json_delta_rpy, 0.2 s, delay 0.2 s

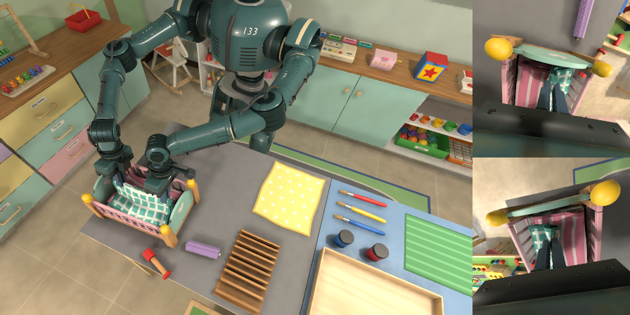R 635 -118 139, 21 3 -98, -96 -17 -21, 6. L 606 43 139, 21 3 -98, 96 17 21, 6. Base. Camera 806 393 846, -52 -27 -81, -50 86 4

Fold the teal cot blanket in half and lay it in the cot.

{"right": {"position": {"x": -12.1, "y": -1.1, "z": -11.3}, "rotation": {"roll": -0.1, "pitch": 1.6, "yaw": -0.4}}, "left": {"position": {"x": -12.0, "y": -1.8, "z": -10.9}, "rotation": {"roll": -0.2, "pitch": 1.6, "yaw": -0.1}}}
